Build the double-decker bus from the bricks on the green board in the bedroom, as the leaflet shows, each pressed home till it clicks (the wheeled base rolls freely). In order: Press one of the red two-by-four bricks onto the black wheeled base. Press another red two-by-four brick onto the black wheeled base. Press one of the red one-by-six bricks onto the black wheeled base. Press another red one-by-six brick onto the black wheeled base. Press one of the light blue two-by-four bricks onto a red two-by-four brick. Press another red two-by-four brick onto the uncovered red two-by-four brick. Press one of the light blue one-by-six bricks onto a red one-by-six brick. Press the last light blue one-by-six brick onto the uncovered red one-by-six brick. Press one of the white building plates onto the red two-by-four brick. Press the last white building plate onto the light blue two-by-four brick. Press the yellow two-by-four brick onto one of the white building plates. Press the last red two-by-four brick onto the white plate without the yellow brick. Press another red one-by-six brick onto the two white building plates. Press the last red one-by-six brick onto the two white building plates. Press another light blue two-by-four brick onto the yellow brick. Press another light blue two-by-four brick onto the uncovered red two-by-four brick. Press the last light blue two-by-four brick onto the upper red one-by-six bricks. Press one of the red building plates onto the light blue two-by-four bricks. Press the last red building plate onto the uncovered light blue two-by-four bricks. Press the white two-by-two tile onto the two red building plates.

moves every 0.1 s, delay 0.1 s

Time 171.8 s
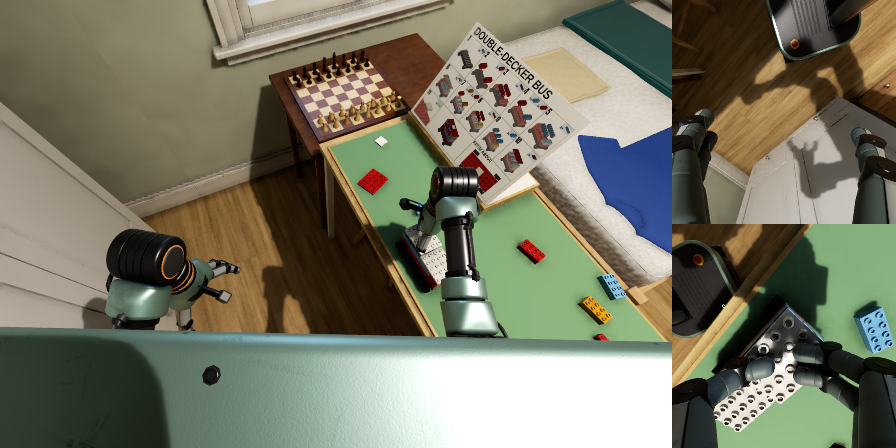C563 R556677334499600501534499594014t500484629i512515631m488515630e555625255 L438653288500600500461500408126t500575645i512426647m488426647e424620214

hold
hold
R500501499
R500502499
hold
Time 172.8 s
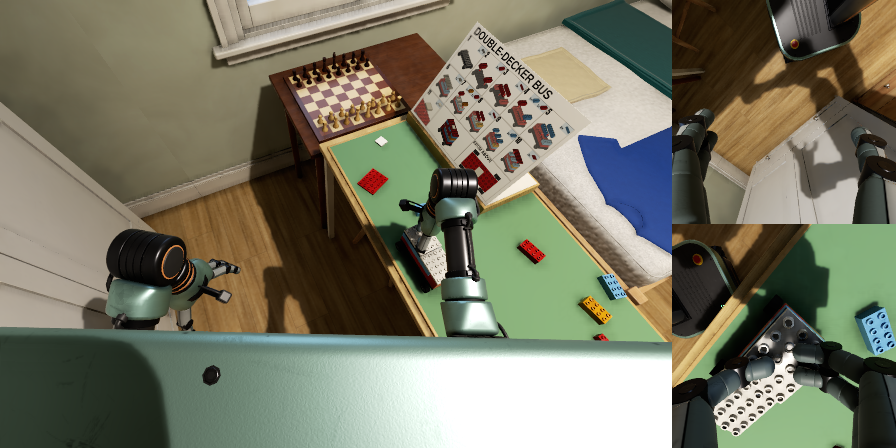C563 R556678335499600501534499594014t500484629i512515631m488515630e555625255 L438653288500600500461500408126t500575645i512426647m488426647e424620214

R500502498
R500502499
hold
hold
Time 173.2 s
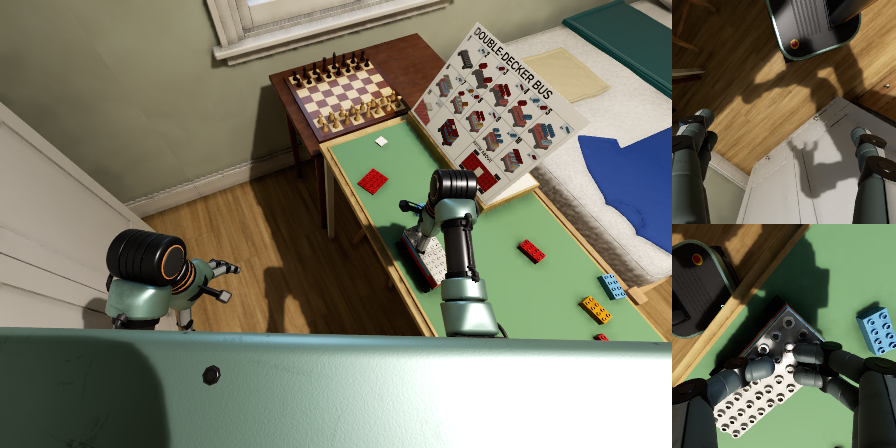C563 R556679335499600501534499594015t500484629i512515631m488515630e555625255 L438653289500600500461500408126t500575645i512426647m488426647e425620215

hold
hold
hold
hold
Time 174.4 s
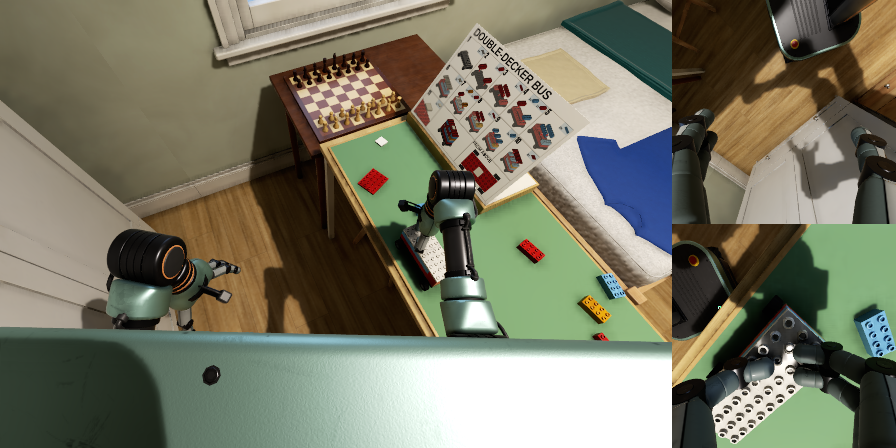C562 R556680337499600503534497594015t500483628i512515630m488515629e556625256 L438653289500600500461500408126t500575645i512426647m488426647e425620216

R502522496
hold
R503522495
R503521495
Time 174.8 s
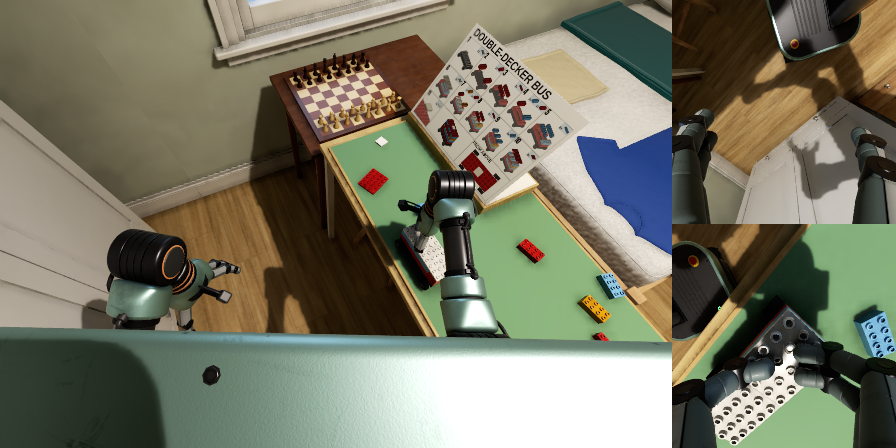C562 R556680337499600503534498594015t500483627i512516629m488516629e556625257 L438653289500600500461500408126t500575645i512426647m488426647e425620216

R503517495
R502512495
R502507496
R502503497
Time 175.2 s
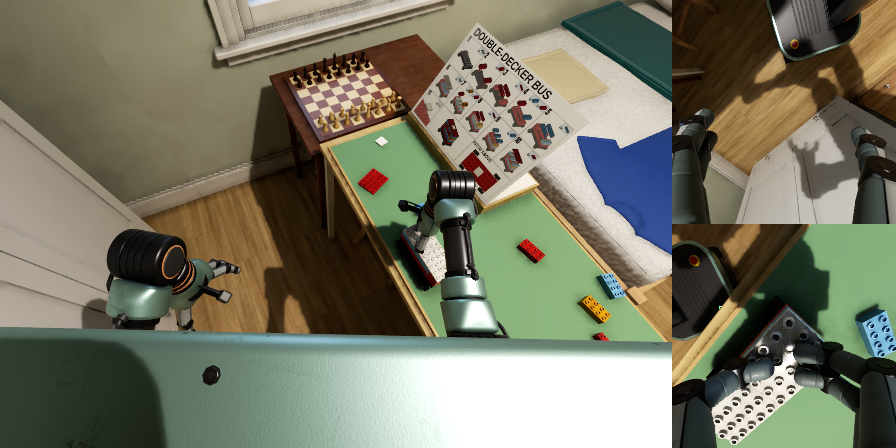C562 R556680336499600502534498594015t500483627i512516630m488516629e556625256 L438653289500600500461500408126t500575645i512426647m488426647e425620216

hold
R501503498
hold
hold
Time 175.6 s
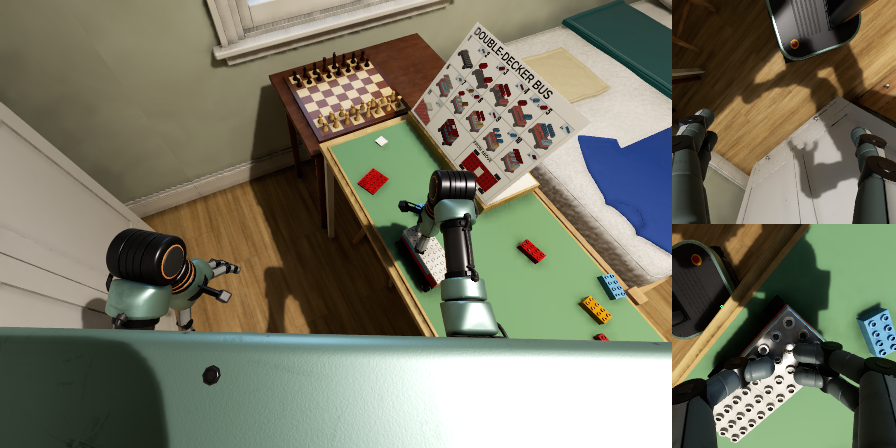C563 R556680335499600501534499594015t500484628i512516630m488515630e555625255 L438653289500600500461500408126t500575645i512426647m488426647e425620215

hold
hold
R501502499t500503499i500497499m500497499
R501500499t500501500i500499500m500499500
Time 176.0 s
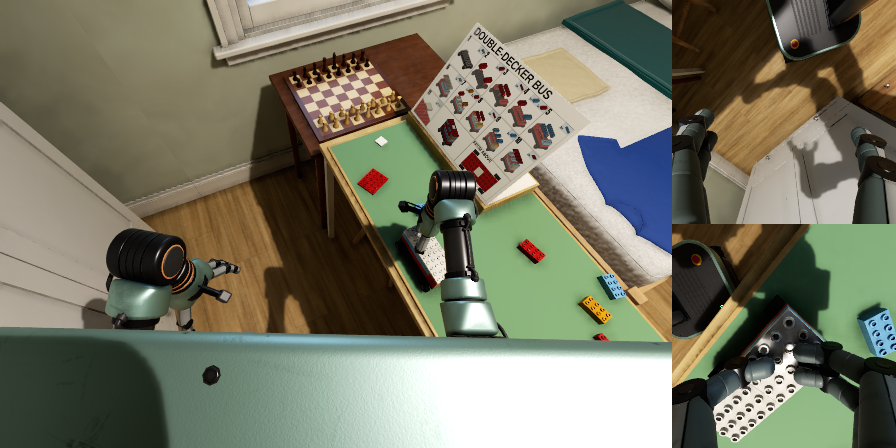C563 R556680335499600501534499594015t500484628i512516630m488516630e555625255 L438653289500600500461500408126t500575645i512426647m488426647e425620215

Rt500499500i500501500m500501500
R501499499
R501495499
R500490499
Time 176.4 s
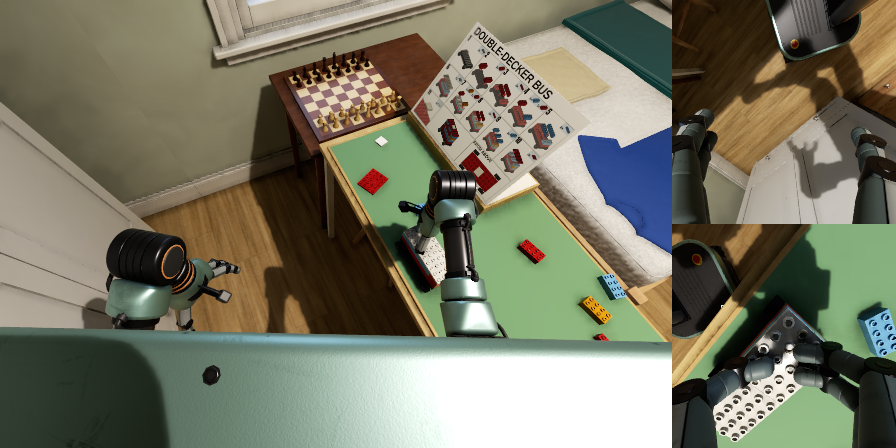C563 R556679334499600501534499594016t500483629i512516630m488516630e555625254 L438653288500600500461500408126t500575645i512426647m488426647e424620215

R500485499
R500481499
R500479499t500499501
R500481499
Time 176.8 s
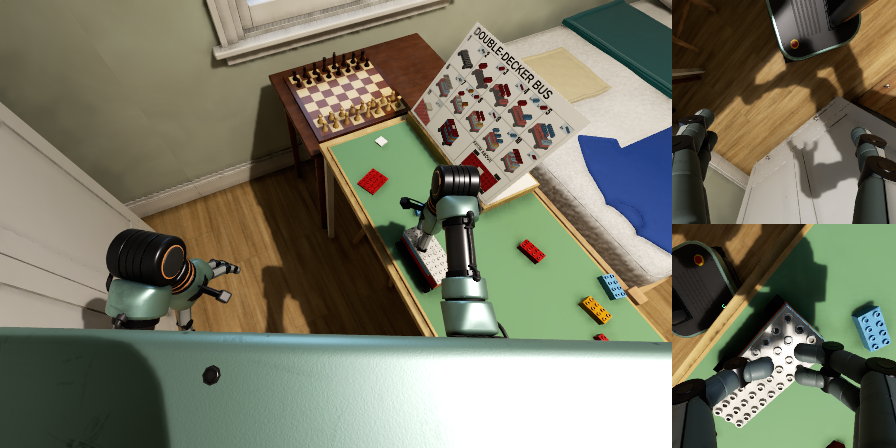C563 R556673334499600501534499594016t500483629i512516631m488516630e555625255 L438653288500600500461500408126t500575645i512426647m488426647e424620214

R500488499
hold
hold
hold
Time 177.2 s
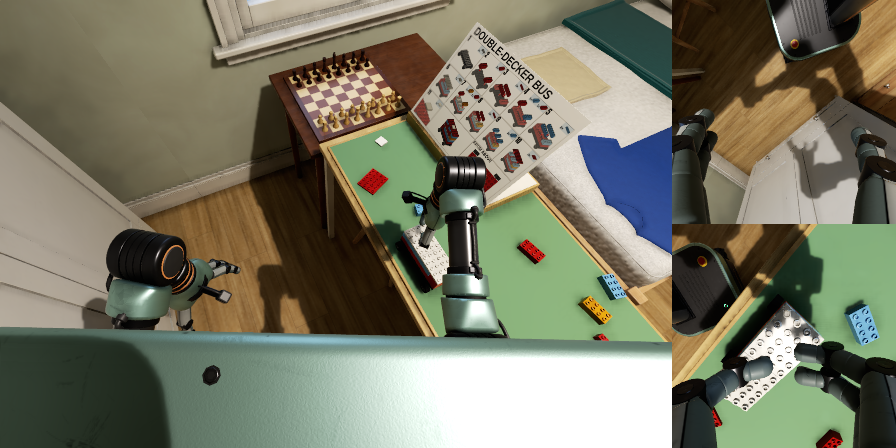C563 R556669334499600501534499594017t500482630i512516631m488516630e554624255 L438653288500600500461500408126t500575645i512426647m488426647e424620214

Rt500498503i500503503m500503503
Rt500486511i500514511m500514511
Rt500468517i500535517m500535518
Rt500454514i500545514m500545514
Rt500456505i500540506m500540506
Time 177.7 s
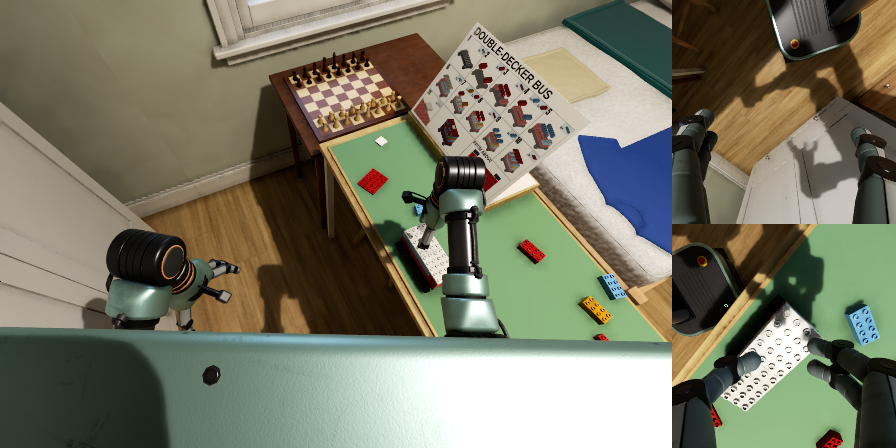C563 R556669334499600501534499594058t500462644i512537645m488537645e554624256 L438653288500600500461500408126t500575645i512426647m488426647e424620214

Rt500473500i500524500m500524500
Rt500486498i500515498m500515498
hold
hold
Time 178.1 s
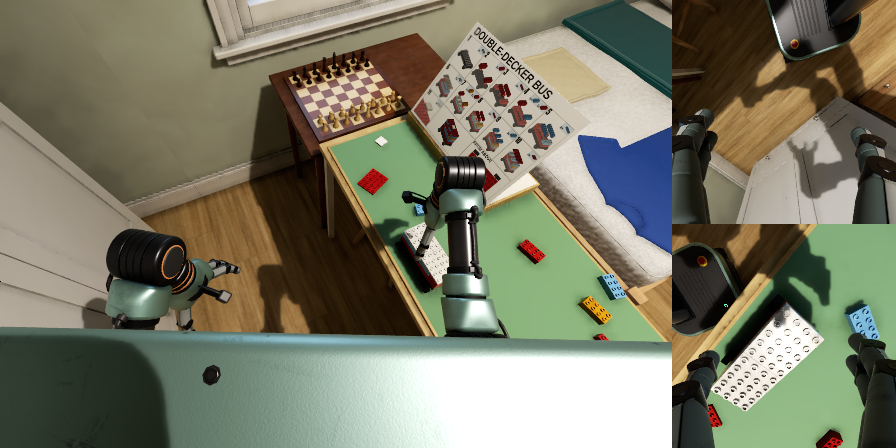C563 R556669334499600501534499594126t500426646i512571647m488572647e554624256 L438653288500600500461500408126t500575645i512426647m488426647e424620214

hold
R507495497500498500500t500509500i500491500m500491500
R516492493500496500500t500512500i500488500m500488500
R531492487500493500500i500489500m500488500
R543496482500490500500t500509499i500490499m500489499
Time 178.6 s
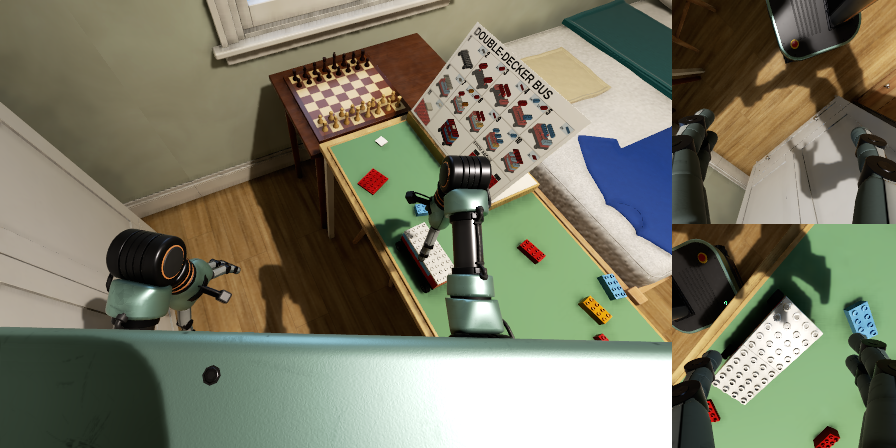C563 R559668333499600501531499595117t500432646i512567647m488566647e557625255 L438653288500600500461500408126t500575645i512426647m488426647e425620214

R551499480500488500500t500507500i500489500m500489500
R553501479500487500500t500506500i500490500m500496500
R553503479500487500500t500506500i500495500m500495500
R552505478500487500500i500501500m500499500
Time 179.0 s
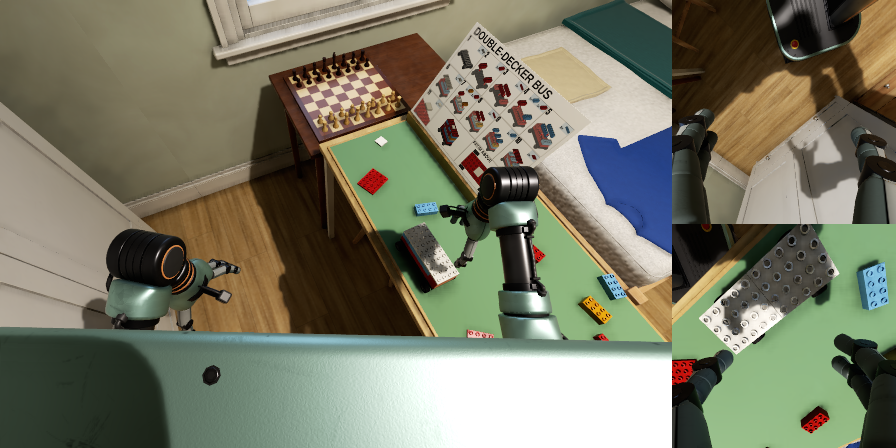C563 R578667326500600501516499599095t500442646i512554647m488554647e579624247 L438653288500600500461500408126t500575645i512426647m488426647e424620215

R553505478500487500500t500498500i500498500m500495500
R552506478500487500500t500499500m500498500
R552506479500487500500t500501500i500501500m500499500
R552506479500488500500t500505500i500498500m500497500
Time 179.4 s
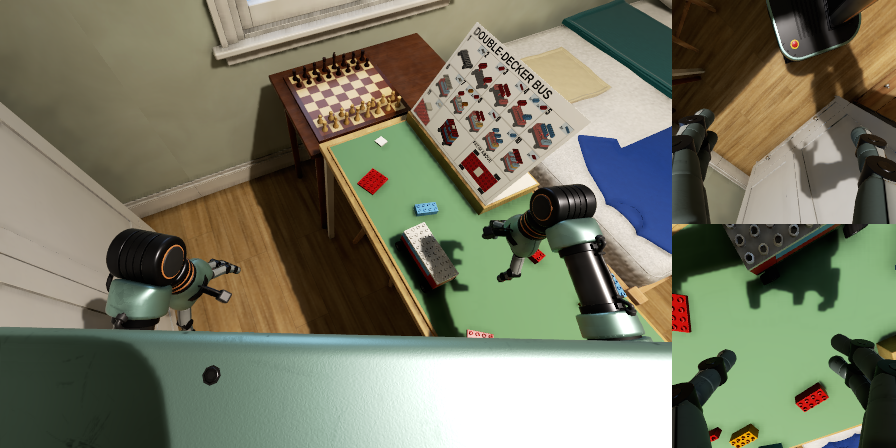C563 R602670316500600501495499600091t500443646i512552647m488551647e610609236 L438653289500600500461500408126t500575645i512426647m488426647e424620215

R553507479500488499500t500504500i500499500m500499500
R551507479500487499500i500498500m500498500
R552508479500487500500t500505500i500495500m500496500
R553508479500487500500t500500499i500500499m500501500
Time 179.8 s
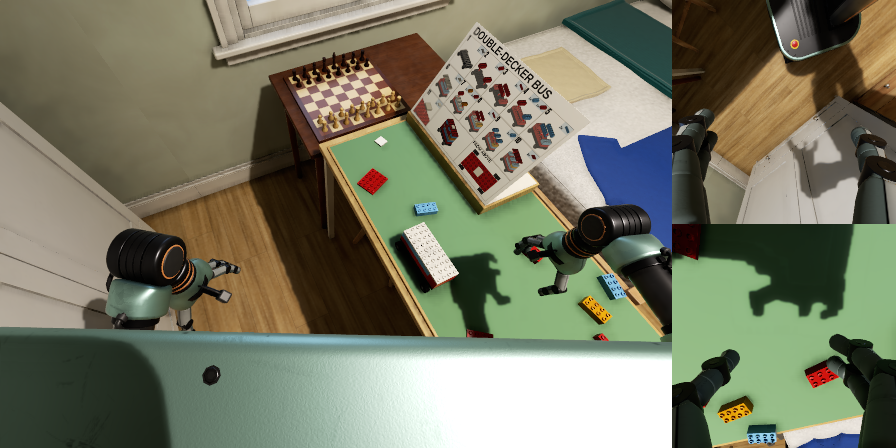C563 R624673308500600500477500597086t500448646i512551647m488550647e625592231 L437653289500600500461500408126t500575645i512426647m488426647e424620215

R553509479500487500500i500501500
R552509479500487500500
R550510479500488500500t500499500
R549511480500488499500
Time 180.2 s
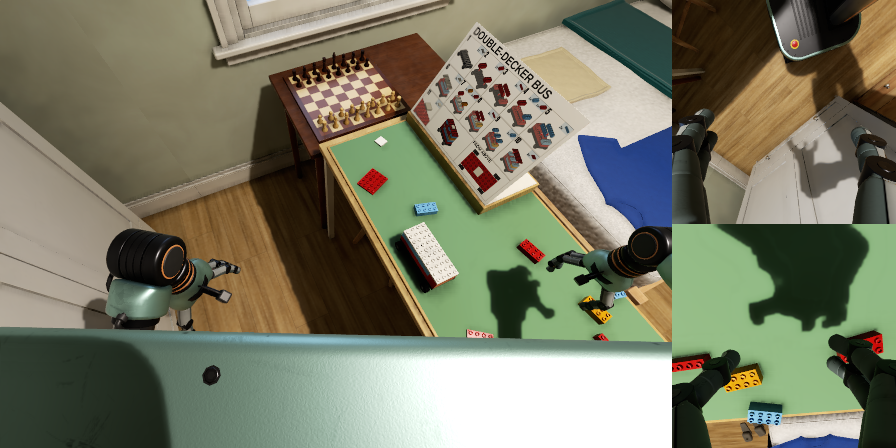C563 R643677301499600500461499592085t500448645i512551647m488550647e630584230 L437653289500600500461500408126t500575645i512426647m488426647e424620215

R545512481500489499500
R539512484500490499500
R527511489500493499500
R515509493500495499500
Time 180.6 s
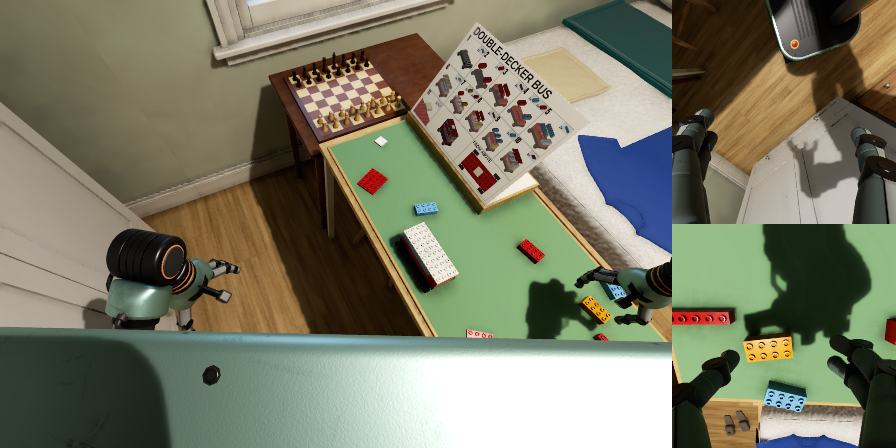C563 R662682293499600500448499585086t500448645i512551647m488551647e630585232 L437653289500600500461500408126t500575645i512426647m488426647e424620215

R506505496
hold
R499499500
hold
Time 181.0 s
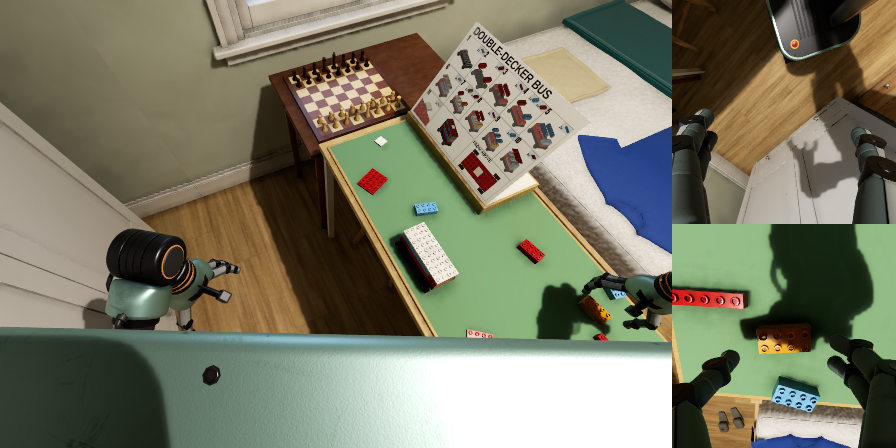C563 R666685291500600500444500583086t500448645i512551647m488551647e628587233 L437653289500600500461500408126t500575645i512426647m488426647e424620215

R498500499
R498506499
R498512498
R499516498
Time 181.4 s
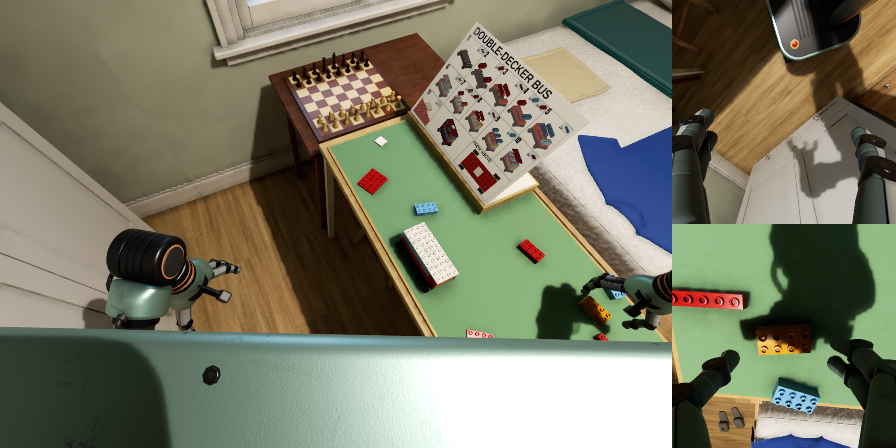C563 R666686291500600500444500583086t500448645i512551647m488551647e628589233 L437653289500600500461500408126t500575645i512426647m488426647e424620215

R499516499
R499513499
R499508500
R499504499
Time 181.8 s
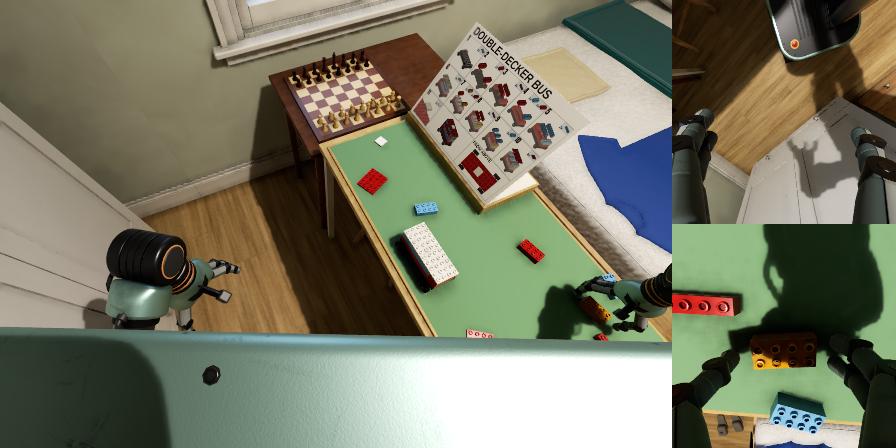C563 R666693291500600500444500583086t500448645i512551647m488551647e624594236 L437653289500600500461500408126t500575645i512426647m488426647e424620215

hold
hold
hold
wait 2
R499498500
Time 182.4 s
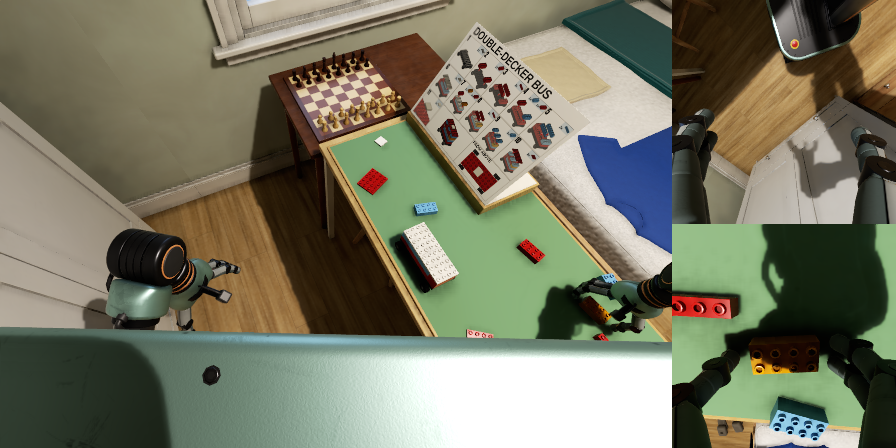C563 R666694291500600500444500583086t500448645i512551647m488551647e623595237 L437653289500600500461500408126t500575645i512426647m488426647e424620215

hold
hold
R499498499
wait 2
Rt500506500i500495500m500495500
hold
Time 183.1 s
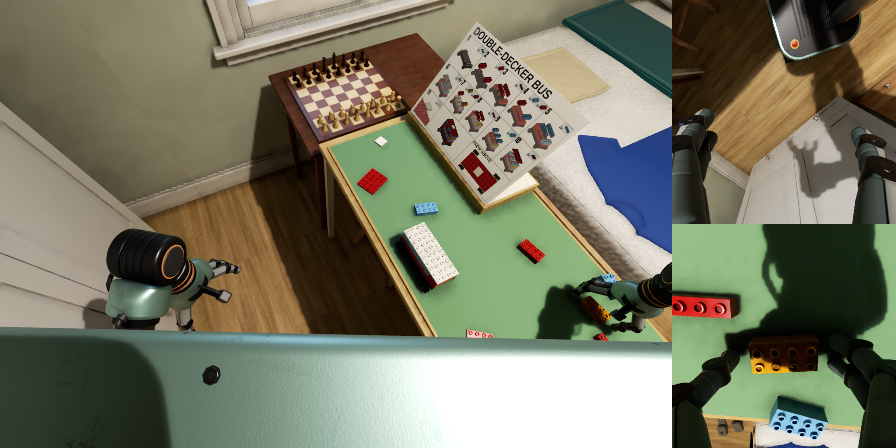C563 R666694291500600500444500583086t500448645i512551647m488551647e623595237 L437653289500600500461500408126t500575645i512426647m488426647e424620215

Rm500495500
Ri500495500m500495500
Ri500495500m500495500
Rt500501500i500495500m500495500
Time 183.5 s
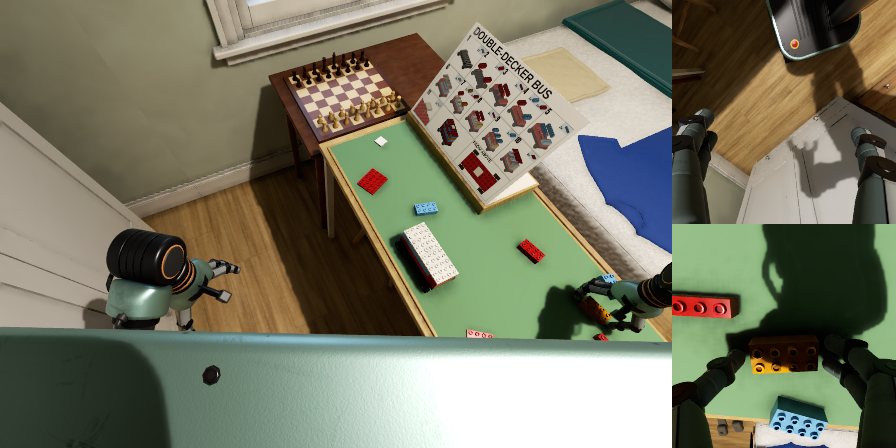C563 R666694291500600500444500583075t500453645i512546647m488545647e623595237 L437653289500600500461500408126t500575645i512426647m488426647e424620215

Rt500502500i500495500m500495500
Rt500503500i500495500m500495500
Rt500505500i500495500m500495500
Rt500505500i500495500m500495500
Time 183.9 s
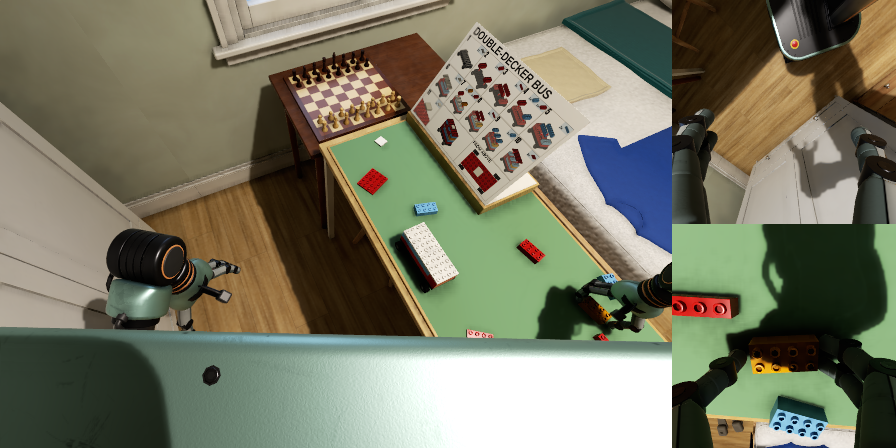C563 R666694291500600500444500583067t500455645i512540647m488539647e623595237 L437653289500600500461500408126t500575645i512426647m488426647e424620215

Rt500505500i500495500m500495500
Rt500505500i500495500m500495500
Rt500501500i500499500m500499500
Rt500513498i500491498m500491498
Rt500525495i500482496m500482496
Rt500534491i500475494m500475494
hold
Rt500533490i500474493m500474493
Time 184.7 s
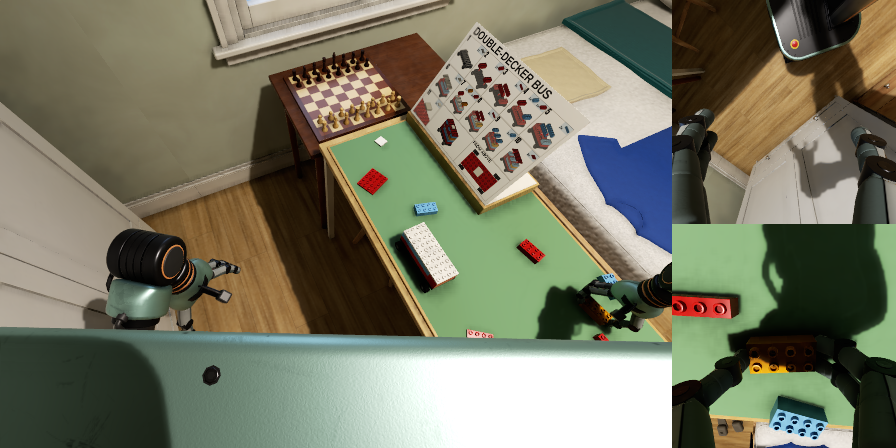C563 R666694291500600500444500583057t500461645i512536646m488535646e623595237 L437653289500600500461500408126t500575645i512426647m488426647e424620215

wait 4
R499494500
R499485500500499500500
R494472502500497500500
R485460505500495500500
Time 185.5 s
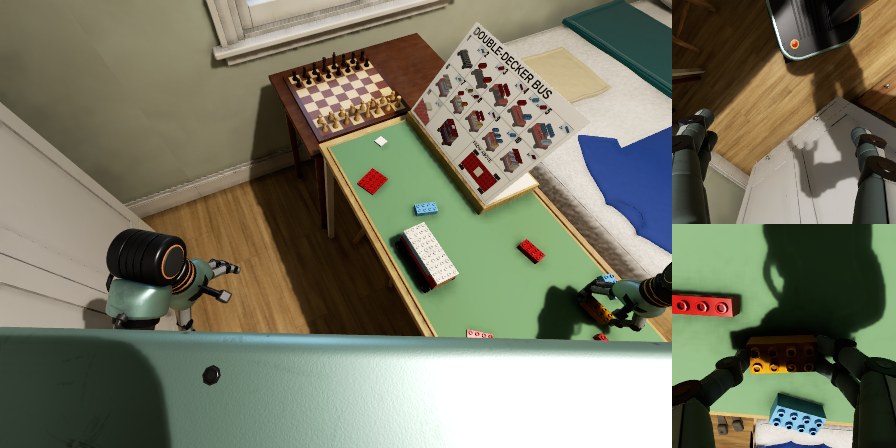C563 R666690291500600500443500582057t500461645i512536646m488535646e626591234 L437653289500600500461500408126t500575645i512426647m488426647e424620215

R474457510500491500500
R463461514500488501500
R456468517500485501500
R454476518500484501500
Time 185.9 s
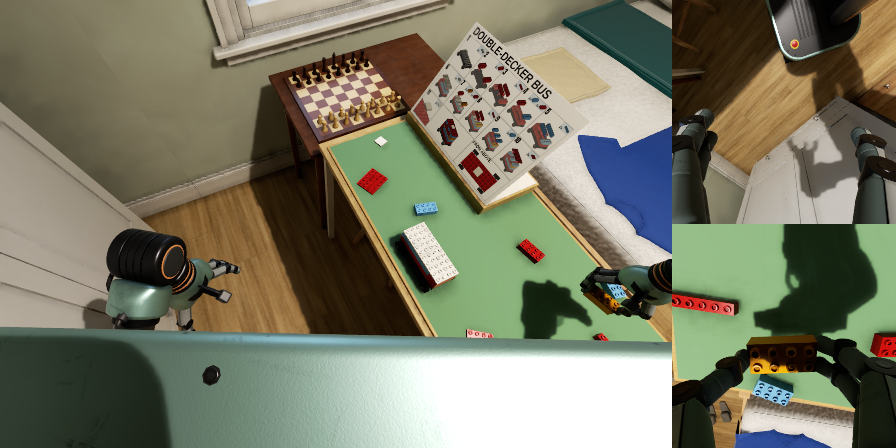C563 R654674296500600500432500574057t500461645i512536646m488535646e634574231 L437653289500600500461500408126t500575645i512426647m488426647e424620215

R452481520500483501500
R451484521500483501500
R452488520500483500500
R452490519500483500500
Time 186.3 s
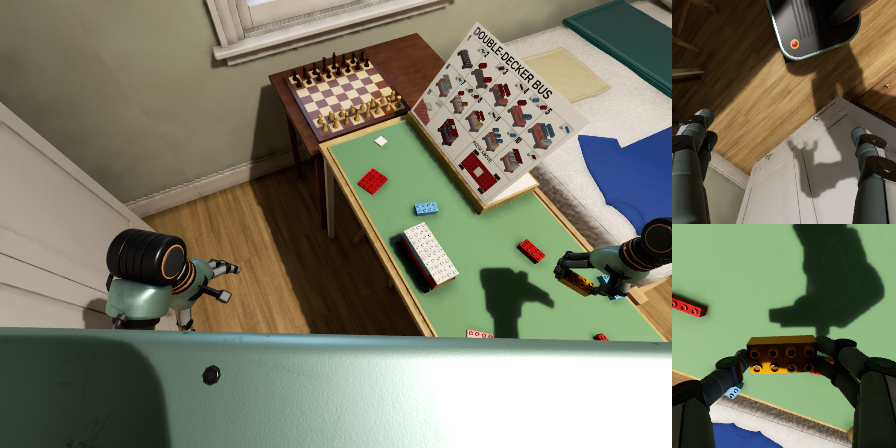C563 R637668303500600500419500558057t500461645i512536646m488535646e634576231 L437653289500600500461500408126t500575645i512426647m488426647e424620215

R452491519500483500500
R451492520500483500500
R450494521500482501500
R451495520500482501500
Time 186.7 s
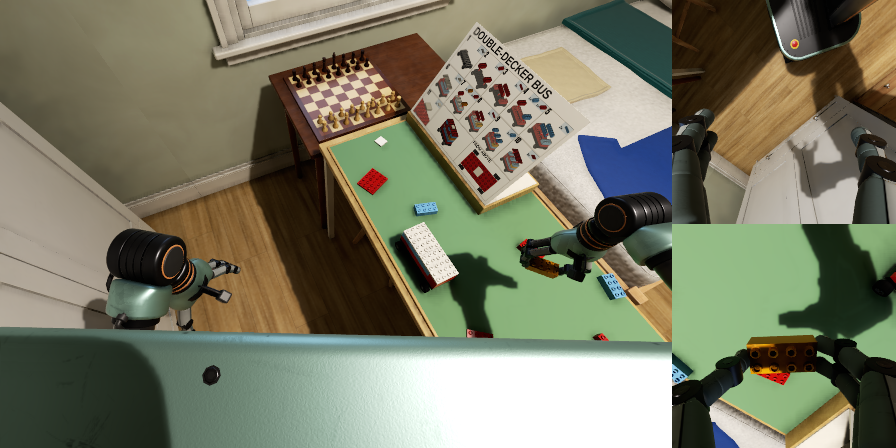C563 R615664313500600500406500533057t500461645i512536646m488535646e620599235 L437653289500600500461500408126t500575645i512426647m488426647e424620215

R451496520500482500500
R450497521500483500500
R451498520500483500500
R450499520500482500500
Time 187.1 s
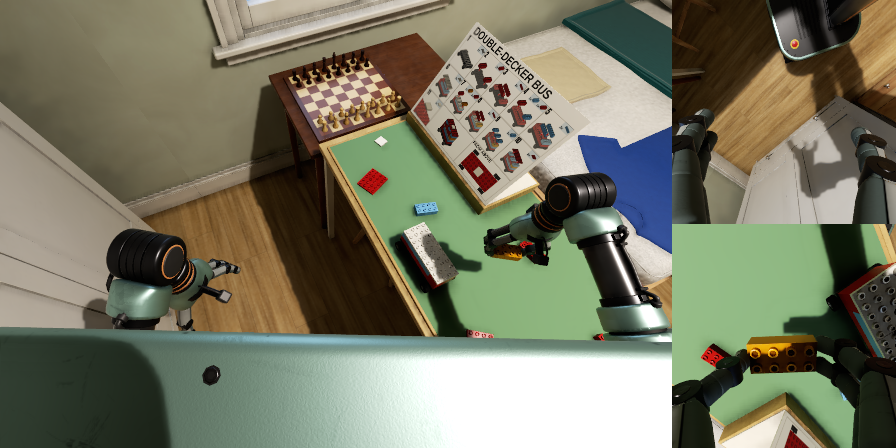C563 R598663320499600500401499512057t500461645i512536646m488535646e605613242 L437653289500600500461500408126t500575645i512426647m488426647e424620215

R452499519501483500500
R451500520501483500500
R452501520500483500500
R451502520500482500500
